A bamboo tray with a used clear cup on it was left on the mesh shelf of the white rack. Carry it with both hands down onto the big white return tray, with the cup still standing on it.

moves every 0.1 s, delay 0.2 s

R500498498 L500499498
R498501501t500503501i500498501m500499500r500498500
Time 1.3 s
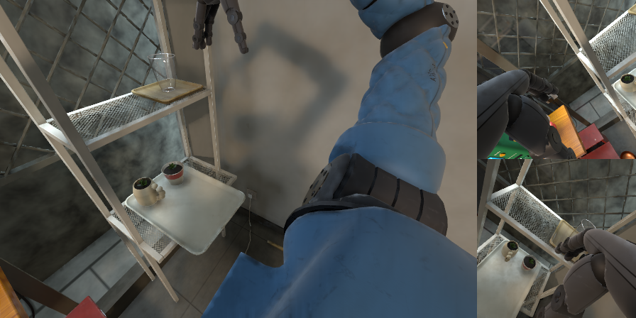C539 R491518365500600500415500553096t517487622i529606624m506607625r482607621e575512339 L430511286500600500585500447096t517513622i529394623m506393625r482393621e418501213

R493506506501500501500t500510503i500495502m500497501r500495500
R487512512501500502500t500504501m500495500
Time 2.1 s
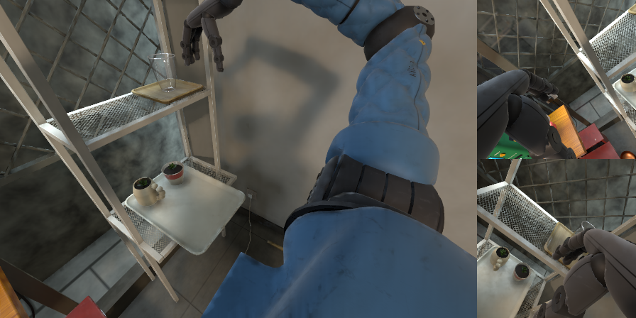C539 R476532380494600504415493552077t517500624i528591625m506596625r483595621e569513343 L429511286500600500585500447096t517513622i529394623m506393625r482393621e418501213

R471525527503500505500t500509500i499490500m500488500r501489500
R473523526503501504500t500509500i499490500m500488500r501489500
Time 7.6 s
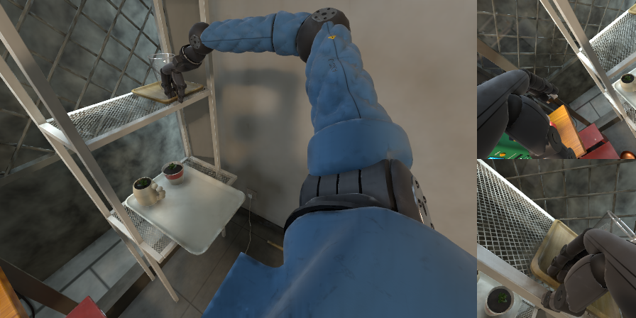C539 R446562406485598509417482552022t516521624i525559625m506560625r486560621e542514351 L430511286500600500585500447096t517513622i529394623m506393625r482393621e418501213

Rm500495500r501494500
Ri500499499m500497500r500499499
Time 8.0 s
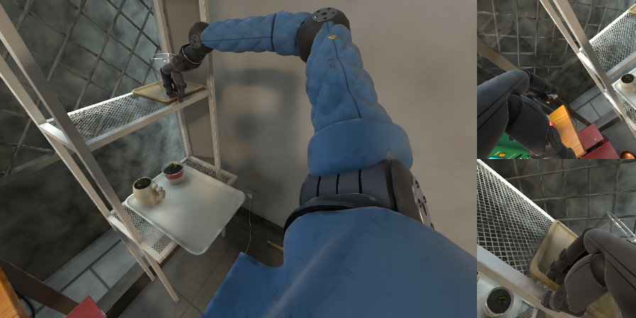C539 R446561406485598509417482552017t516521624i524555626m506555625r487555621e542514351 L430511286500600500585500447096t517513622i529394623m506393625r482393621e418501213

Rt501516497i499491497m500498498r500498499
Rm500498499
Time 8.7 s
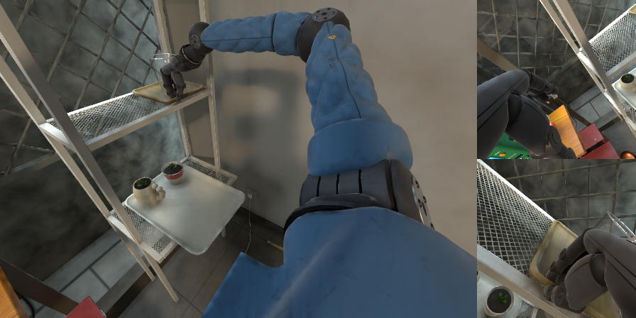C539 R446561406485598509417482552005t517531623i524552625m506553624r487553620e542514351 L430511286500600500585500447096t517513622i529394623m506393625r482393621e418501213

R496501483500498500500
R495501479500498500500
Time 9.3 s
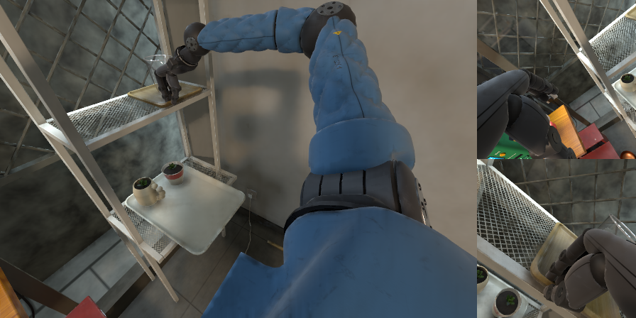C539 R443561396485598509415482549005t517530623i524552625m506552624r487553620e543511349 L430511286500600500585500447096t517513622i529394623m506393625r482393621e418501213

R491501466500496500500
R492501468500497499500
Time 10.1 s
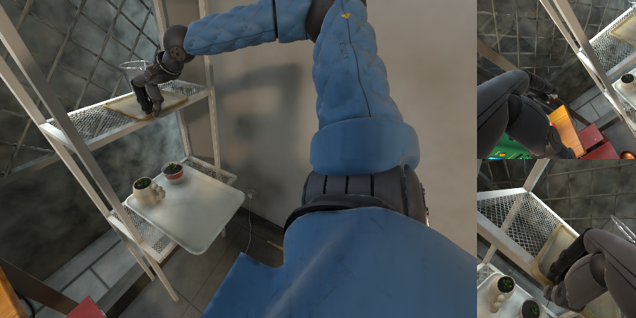C539 R437561374484598508411482542005t517530623i524552625m506552624r487553620e542504346 L430511286500600500585500447096t517513622i529394623m506393625r482393621e418501213

hold
hold
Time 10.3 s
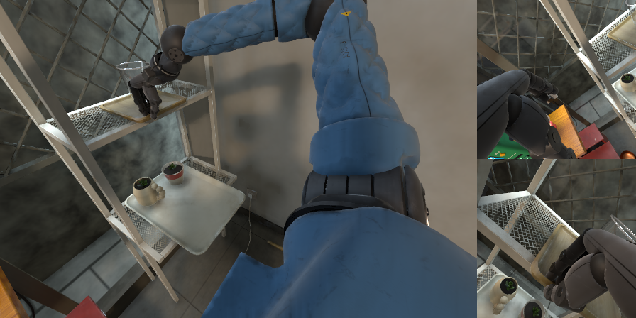C539 R437561372484598508411482542005t517530623i524552625m506552624r487553620e542504346 L430511286500600500585500447096t517513622i529394623m506393625r482393621e418501213

R500500494
R500501490
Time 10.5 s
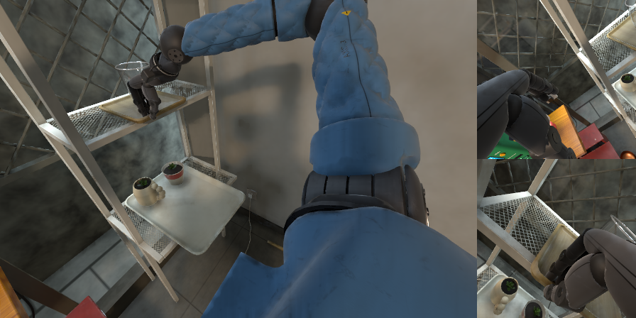C539 R436561372484598508411482542005t517530623i524552625m506552624r487553620e542504346 L430511286500600500585500447096t517513622i529394623m506393625r482393621e418501213

R501501486
R502501483
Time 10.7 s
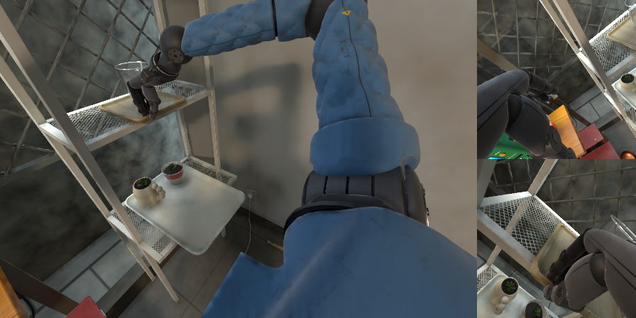C539 R436561371484598507411482542005t517530623i524552625m506552624r487553620e542503345 L430511286500600500585500447096t517513622i529394623m506393625r482393621e418501213

R502501480500501499500
R502501477500502499500
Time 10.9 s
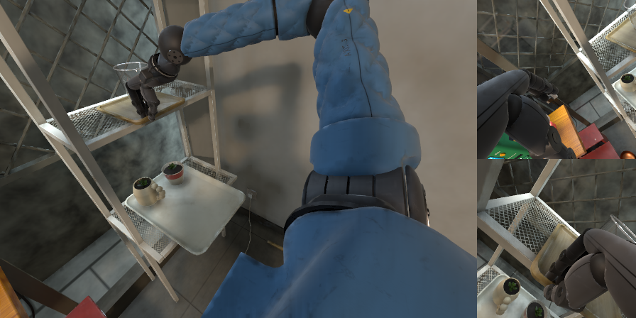C539 R437561368484598507411482542005t517531623i524552625m506552624r487553620e542502344 L430511286500600500585500447096t517513622i529394623m506393625r482393621e418501213

R502501475500502500500
R502501476
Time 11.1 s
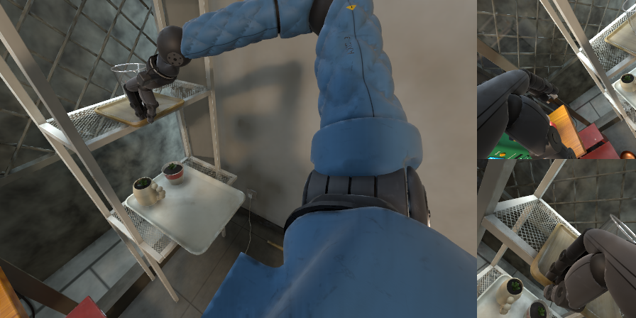C539 R437561364484598508411482543005t517531623i524552625m506552624r487553620e542500343 L430511286500600500585500447096t517513622i529394623m506393625r482393621e418501213

R502501480500501499500
R502500483500501499500
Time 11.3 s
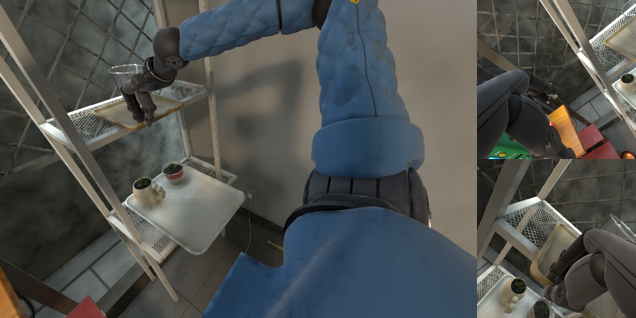C539 R437562359484598508412482544005t517531623i524552625m506552624r487553620e543498342 L430511286500600500585500447096t517513622i529394623m506393625r482393621e418501213

R501500487
R501500490t502511497i499489496
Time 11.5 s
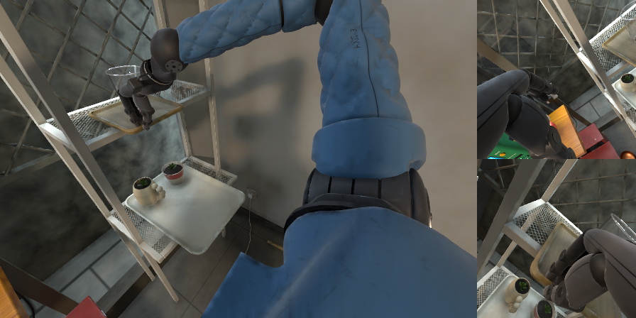C539 R438562356484598508412482545005t517530623i524552625m506552624r487553620e542497341 L430511286500600500585500447096t517513622i529394623m506393625r482393621e418501213

R500500493500500500500
R500499496
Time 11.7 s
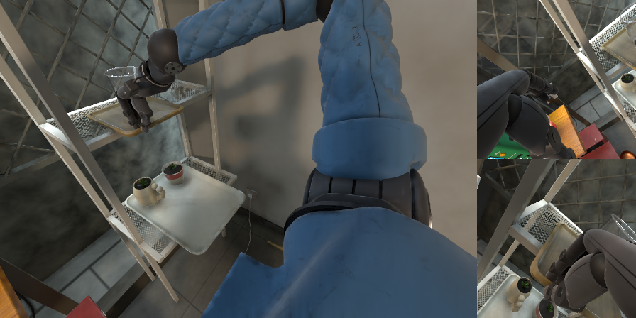C539 R438562354484598508413482545005t517530623i524552625m506552624r487553620e542497341 L430511286500600500585500447096t517513622i529394623m506393625r482393621e418501213

hold
hold
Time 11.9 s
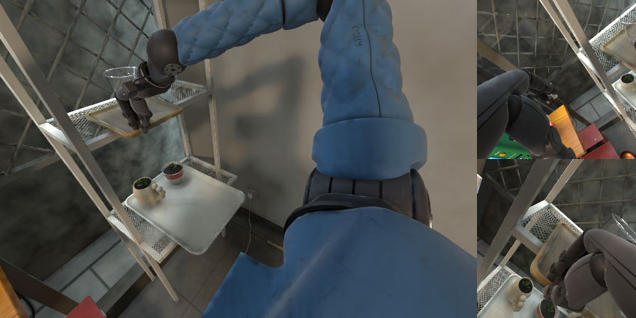C539 R438562353484598508413482545005t518530623i524552625m506552624r487553620e542496340 L430511286500600500585500447096t517513622i529394623m506393625r482393621e418501213

R501498498 L500503502502502503500t500498501i500501501m500501500r500502500e498499497
R501497498t501509497i499492497 L499508508505505506500t500492502i500504501m500502500r500505500e496498493
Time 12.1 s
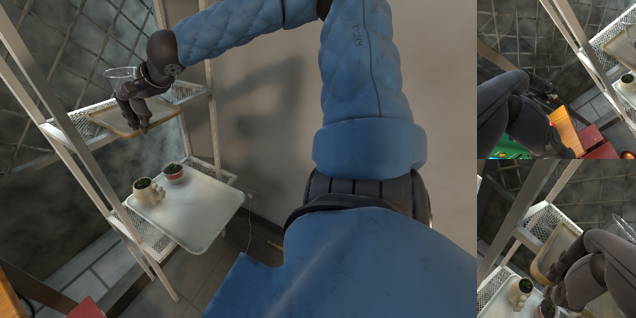C539 R438562353484598508413482545005t518530623i524552625m506552624r487553620e542496340 L430511286500600500585500447096t517513622i529394623m506393625r482393621e418501213

Rt500503499i500497499m500499500 L498512511507506508500t500496501m500505500e494498491
R500496498t500499500i500501500m500501500r500501500 L498514513508507509500t500492502i499509501m500505500r500505500e493499490
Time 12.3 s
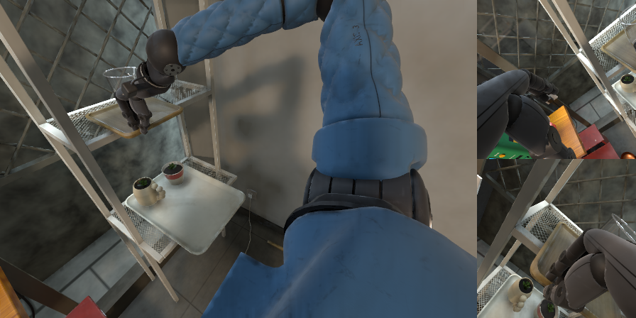C539 R438562353484598508413482545005t518530623i524552625m506552624r487553620e542496340 L430512287497600502584504445096t517511622i529395624m506394625r482394621e417500211

R501489498t500499500i500501500m500502500r500502500 L499515514508508510500t500499500i500503500m500502500r500502500e494499491
R503481499500501500500m500501500r500501500 L498515514508508510500t500497500i500504500m500505500r500505500e494501492
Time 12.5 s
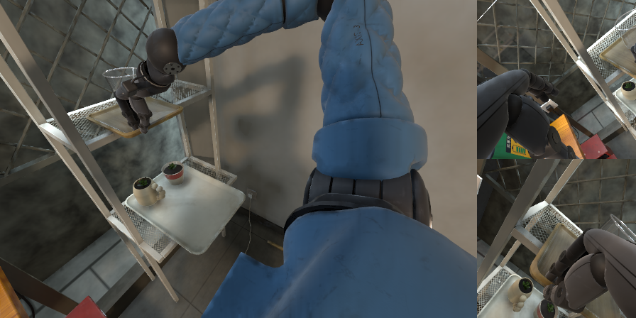C539 R438561353484598508413482545006t517529623i524552625m506552624r487553620e542496340 L429515291491599507581512442093t517507623i529398625m506397625r482398621e416500209

R509478504496505500500i500501500m500501500r500501500 L498515514508508510500m500505500e493505495
R515481510491510501500t500498500i501508500m500507500r499506501 L498516514508508510500t500496500i500504500m500505500r500505500e491510498
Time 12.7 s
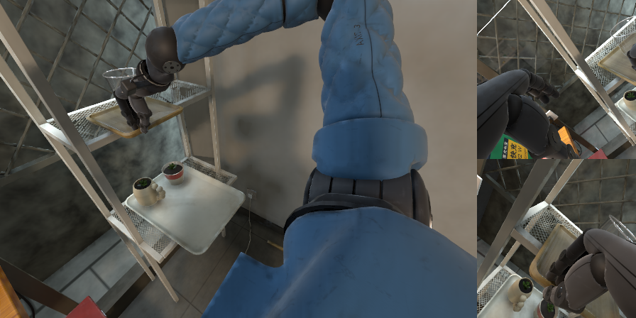C539 R438559353484598508413483546008t517529623i524553625m506553624r487554620e544495339 L428519295484598514575521438088t517505624i528402625m506398625r483400621e415500207

R517488515488513502500t500493500i501513500m500511500r499509500 L498516515509508510500m500505500r500504500e491512500
R518494517487514501500t500498501i501508500m500506501r500505501e512507503 L498516515509508510500t500494501i500503501m500502500r500505500e491512500
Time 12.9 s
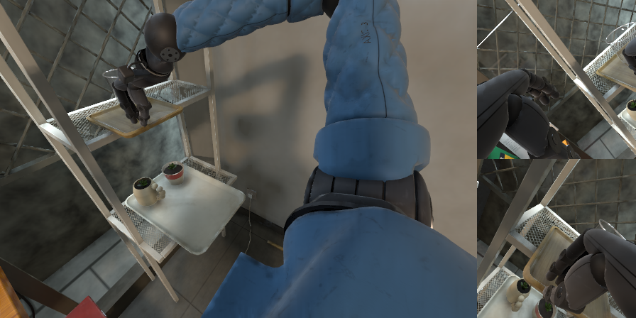C539 R440554355485599504415484551008t517529623i524553625m506554624r487555620e547496340 L427522298477595521569531435083t517503624i528404625m506402625r483403621e413501207

R518496518487514501500t499495500i501508499m500507500r499508500e511507503 L497516514508508510500t500499500i500502500m500502500r500502500
R518496517488514501500i500504499m500504500r500505500 L498515513508508510500t500497500i500504500m500505500r500505500
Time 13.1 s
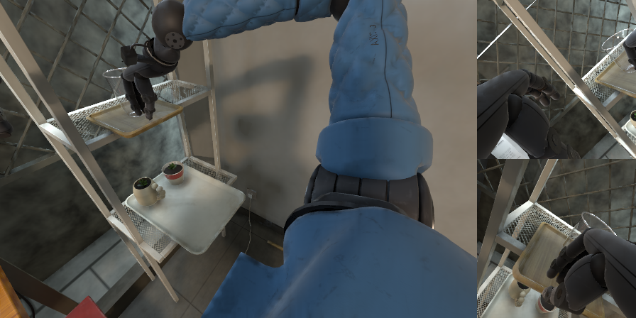C539 R444552358483598496421489561020t517525623i525562625m506562624r486561620e550498340 L426526302471591528563540433078t517501624i528406625m506405624r483406621e411504207

R518498517488514501500t500492500i501509500m500509500r499510500 L499516513508508509500i500502499
R518497517488513501500t500497500i500503500m500504500r500504500 L500516513508508509500i500504500m500505500r500505500
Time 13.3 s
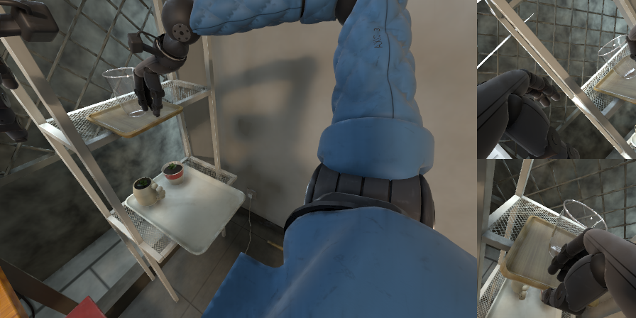C539 R448552362481598488428495569025t517523624i525565625m506564624r486565621e553500341 L425529306466587535555549432075t517499624i528408625m506406625r483408621e410506207

R518497517487513501500t500493500i501507500m500507500r499507500 L501516512508508510500t500498499i500504500m500504500
R518497517487514502500t500497500i500503500m500503500r500503500 L502516511508508510500i500505500m500505500r500503500
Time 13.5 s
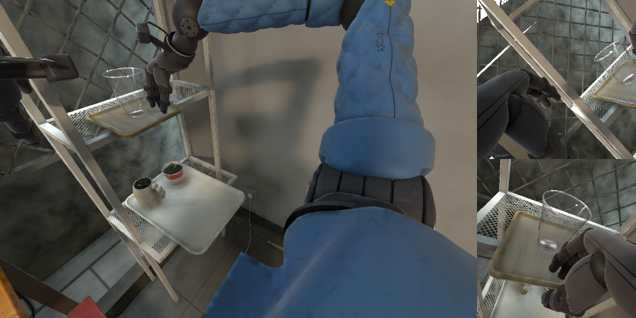C539 R451552365480596483434499575030t517521623i525568624m506567624r486568621e555501341 L425532309463584541549555432071t517498624i528410625m506409625r484410621e409508208

R519497516488514501500t500494500i501506500m500506500r499506500 L503517510508508510500t499497500
R519498516488514501500t500498500i500503500r500503500 L504517509508508510500i500501500m500501500r500503500
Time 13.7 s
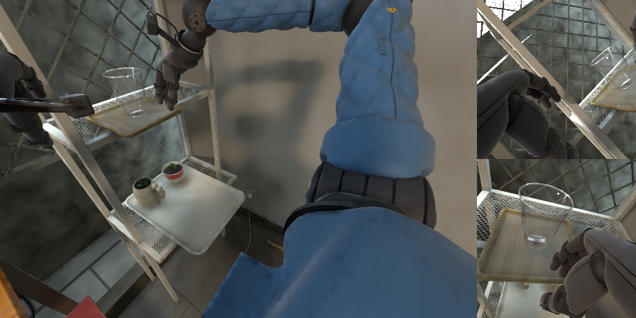C539 R455551370476593474444508582039t517517624i526572625m506572624r485573621e558505342 L425536313459577549538564433067t517496624i527413625m506412625r484413621e407513209

R517498516488514501500i500503500m500504500r500503500 L505517508509509510500t500490500i500505500m500502500r500502500e494517503
R516499515488514501500i500502500r500502500 L505516508509509510500t500498500i500502500r500502500
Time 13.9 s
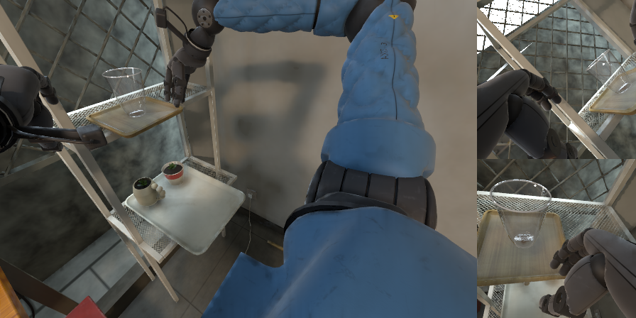C539 R459551373472590468453516587044t517514624i526575625m506575624r485575621e561507343 L426540315457570556529570435063t517495624i527415625m506415625r484414621e405517210

R513500513488513501500t500501500i500502500 L505516508508508510500t500498500i500502500
R510502512488513501500i500502500m500502500r500502500 L507517507508507510500m500501500
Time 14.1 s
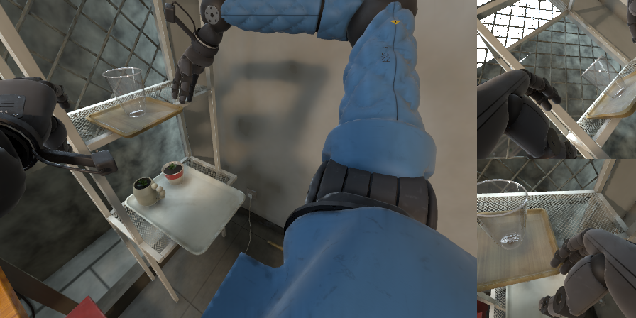C539 R463551377467587463462524589046t517514624i526576625m506577624r485577621e562508343 L427544318456563564519576438057t517490624i527417625m506415625r484416621e404520210

R507504510488513501500m500501500 L507515506507507509500t500499500
R505506508488514501500t500499500i500501500m500502500r500502500 L506512504506507507500m500501500e498514505
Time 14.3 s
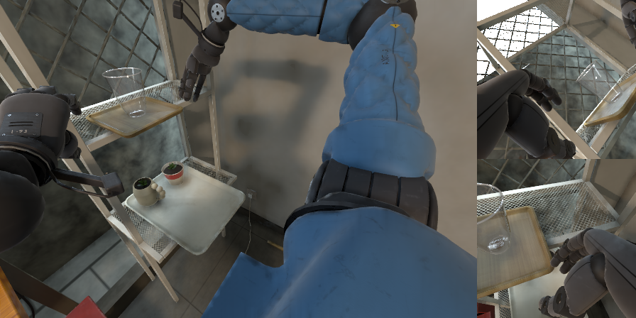C539 R464551380463584459469530590047t517514624i526577625m506578624r485578621e562509344 L427547320455558568512580441057t517490624i527418625m506416625r484416621e404523211

R503507506487514501500t500499500i500501500m500501500 L505512504507506507500e499515504
R502508506487514502500i500501500m500501500 L506514505507507508500r500501500e500517506
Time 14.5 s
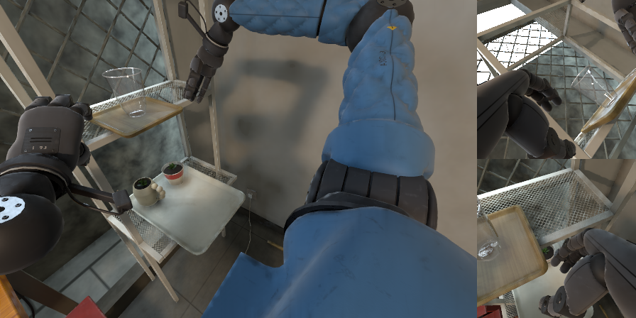C539 R466552383457578455480541589047t517515624i526578625m506579624r485579621e562510344 L429551322455549575501584445056t517490624i527418625m506417625r484417621e403528213

R501508506488514502500i500501500 L507515506507507509500
R501509505488514501500t500499500i500502500m500501500r500501500 L507515506508508510500
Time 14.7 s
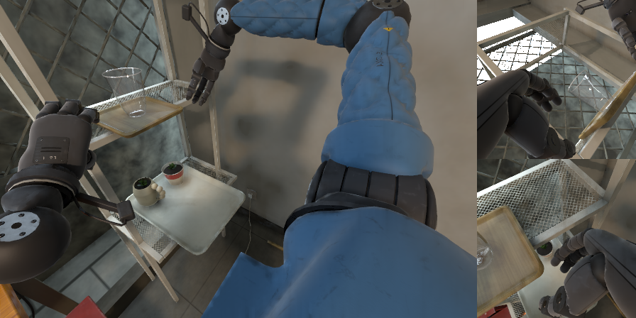C539 R466554384451573452489549586049t517514624i526579625m506580624r484580621e561511345 L431554323456543579494586450056t517490624i527418625m506417625r484417621e403532214

R500508505488513501500 L507515507508508510500t500499500
R499509504487513501500t500498500m500502500r500502500 L505515508508508510500
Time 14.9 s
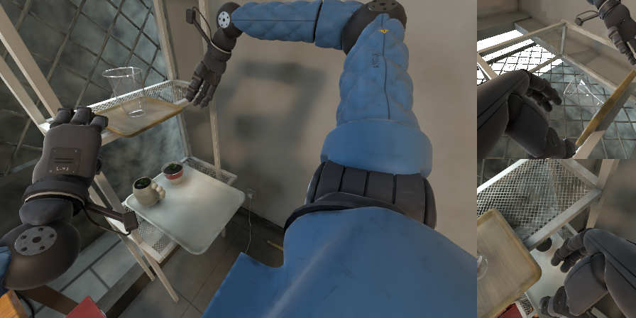C539 R466556386445568451497557582049t517514624i527579625m506580624r484580621e560511346 L432557325458535584485588455055t517490624i527418625m506417625r484417621e403536215

R500509505487514502500m500501500 L503513510508508510500e504517507
R500509505488514502500i500501500m500501500 L500511511508508510500e506516509
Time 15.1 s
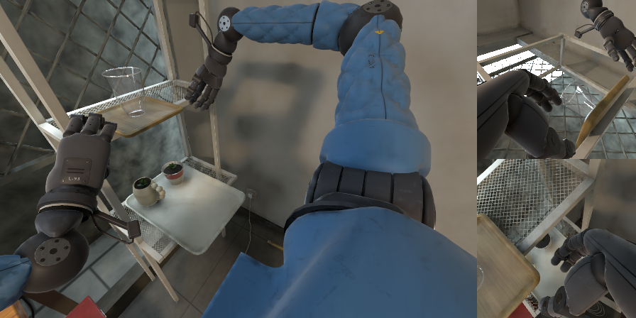C539 R466558387440562450505565576051t517513624i527581625m506580624r484580621e559512347 L434560327461527588475589462055t517489624i527418625m506417625r484417621e403541216

R501509504488514501500m500501500 L498506511507507508500e505514507
R500508503489512501500 L496503509505505506500e503514504
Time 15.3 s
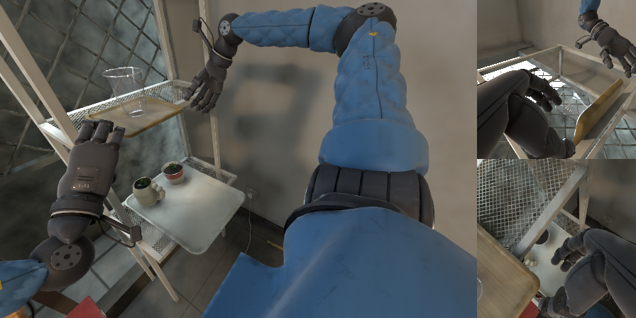C539 R465561389434557451512572568052t517512624i527581625m506581624r484582621e558513347 L434563330465519592466589469055t517489624i527418625m506417625r484417621e405544218

R500504501493507501500 L497501504503503503500
R500500499498503500500 L499499500501501501500
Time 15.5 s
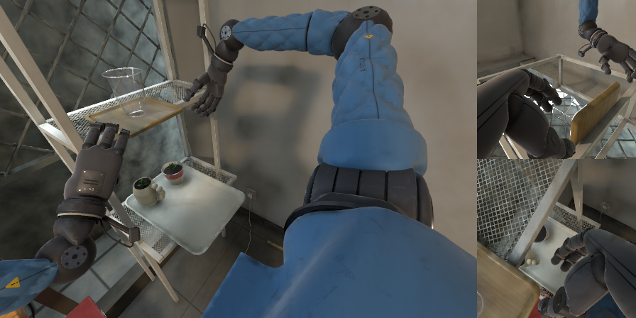C539 R465563390428552453518579559053t517512624i527581625m506582624r484582621e557514348 L433564333468512594460588475055t517489624i527418625m506417625r484417621e405547219

R501498498
hold
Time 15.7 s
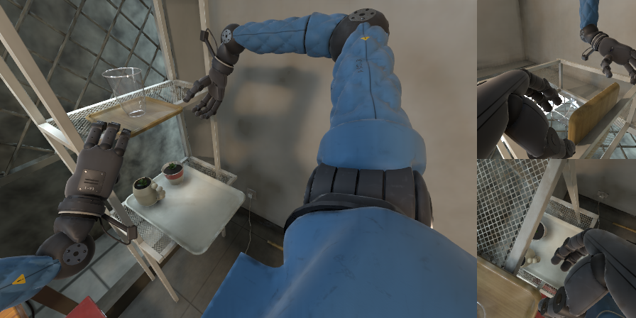C539 R465564391426549454520581555053t517512624i527581625m506582624r484582621e557514348 L433565334470510595458588477055t517489624i527418625m506417625r484417621e405548219

hold
hold
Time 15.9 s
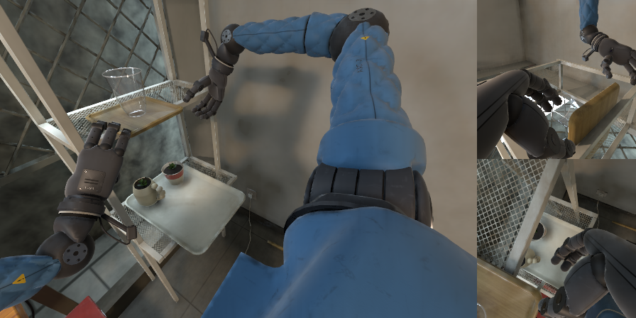C539 R465564391426550455520581555053t517512624i527581625m506582624r484582621e557514348 L433564334470510595458587477055t517489624i527418625m506417625r484417621e405548219

L500498498
L500497497
hold
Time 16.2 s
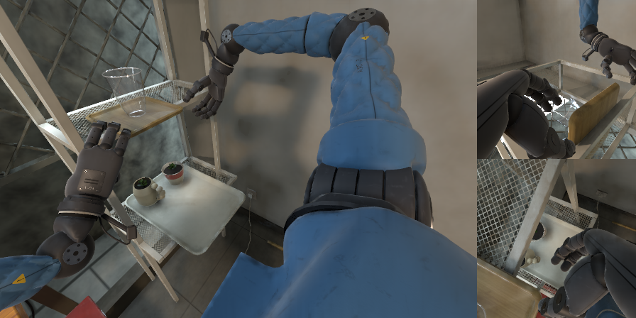C539 R465564391426550455520581555053t517512624i527581625m506582624r484582621e557514348 L433564334469511595458588477055t517489624i527418625m506417625r484417621e405548219

hold
hold
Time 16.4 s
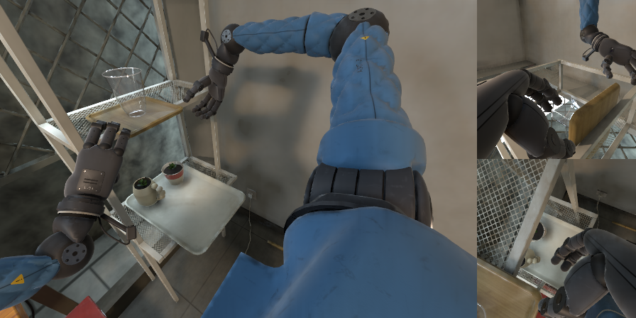C539 R465564391426550455520581555053t517512624i527581625m506582624r484582621e557514348 L433564334469511595458588477055t517489624i527418625m506417625r484417621e405548219

R497499498 L500499502
R493499497500499500500 L499499507500499500500e504509505
R489500496 L498500513e506516506
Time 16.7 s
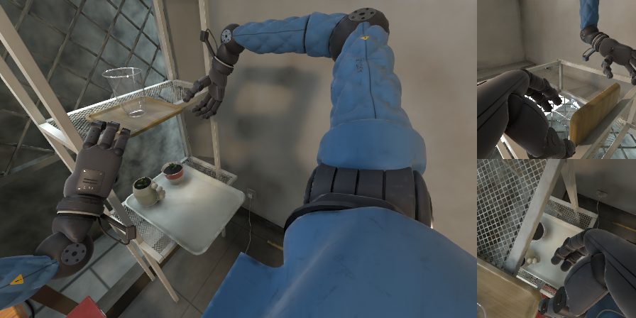C539 R465564391426550455520581555053t517512624i527582625m506582624r484582621e556514348 L433564334469511595458588477055t517489624i527418625m506417625r484417621e405548219

R486501495500499501500m500499500 L497500517500499500500r500501500e509519509
R484501493500499501500 L497500520501499500500t500495500i500503500m500501500e512520511
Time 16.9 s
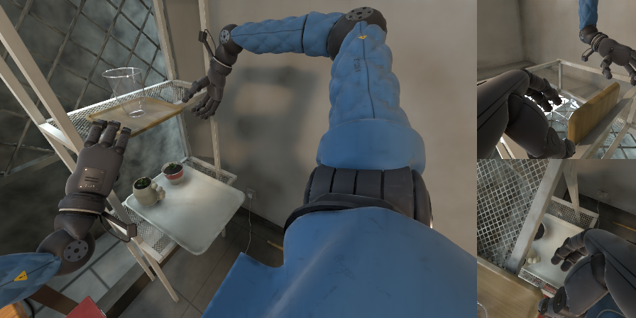C539 R463564390427550454520581556053t517512624i527582625m506582624r484582621e554513348 L432564336469511594458588476055t517489624i527418625m506417625r484417621e406551220

R484501492500499500500t500501500m500500501r500499500 L497501520t500498500i500502500m500502500r500502500e514520513
R486500492i500499500m500499500 L499501518500499500500t500495500i500503500e514517512
